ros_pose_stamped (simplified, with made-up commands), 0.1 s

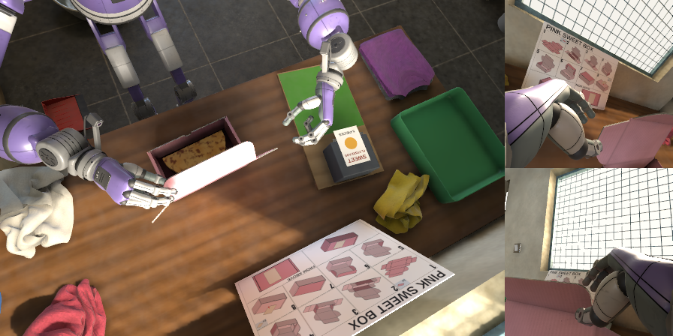R 656 -102 247, 48 70 -52, 73 0 68, 36, tips 15 21 124, 24 73 125, 7 72 125, -10 40 66. L 648 229 199, 0 -88 -47, -100 0 0, 37, tips 15 -21 124, 24 -73 125, 6 -73 126, -10 -40 67. Base. Camera 823 -44 843, -20 20 -96, 47 88 8
right_pose: {position: {x: 0.6556, y: -0.1019, z: 0.2472}, orientation: {x: -0.511, y: -0.707, z: -0.489, w: 0.012}}
right_gripper: {position: 0.0364}
right_thumb: {thumb_x: 0.0153, thumb_y: 0.0210, thumb_z: 0.1243}
right_index: {index_x: 0.0244, index_y: 0.0728, index_z: 0.1254}
right_middle: {middle_x: 0.0066, middle_y: 0.0720, middle_z: 0.1255}
right_ring: {ring_x: -0.0098, ring_y: 0.0400, ring_z: 0.0658}
left_pose: {position: {x: 0.6482, y: 0.2291, z: 0.1988}, orientation: {x: 0.606, y: -0.606, z: 0.363, w: 0.365}}
left_gripper: {position: 0.0365}
left_thumb: {thumb_x: 0.0152, thumb_y: -0.0210, thumb_z: 0.1241}
left_index: {index_x: 0.0241, index_y: -0.0726, index_z: 0.1253}
left_middle: {middle_x: 0.0065, middle_y: -0.0725, middle_z: 0.1255}
left_ring: {ring_x: -0.0100, ring_y: -0.0403, ring_z: 0.0665}
base: {forward: 0.0000, left: 0.0000, turn_left: 0.000}

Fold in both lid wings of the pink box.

right_pose: {position: {x: 0.6359, y: -0.1296, z: 0.2692}, orientation: {x: -0.511, y: -0.707, z: -0.489, w: 0.013}}
right_gripper: {position: 0.0363}
right_thumb: {thumb_x: 0.0157, thumb_y: 0.0213, thumb_z: 0.1242}
right_index: {index_x: 0.0243, index_y: 0.0727, index_z: 0.1254}
right_middle: {middle_x: 0.0069, middle_y: 0.0722, middle_z: 0.1252}
right_ring: {ring_x: -0.0098, ring_y: 0.0401, ring_z: 0.0655}
left_pose: {position: {x: 0.6477, y: 0.2286, z: 0.1993}, orientation: {x: 0.606, y: -0.606, z: 0.363, w: 0.365}}
left_gripper: {position: 0.0366}
left_thumb: {thumb_x: 0.0154, thumb_y: -0.0211, thumb_z: 0.1245}
left_index: {index_x: 0.0233, index_y: -0.0716, index_z: 0.1253}
left_middle: {middle_x: 0.0064, middle_y: -0.0728, middle_z: 0.1256}
left_ring: {ring_x: -0.0100, ring_y: -0.0401, ring_z: 0.0663}
base: {forward: 0.0001, left: -0.0002, turn_left: 0.000}
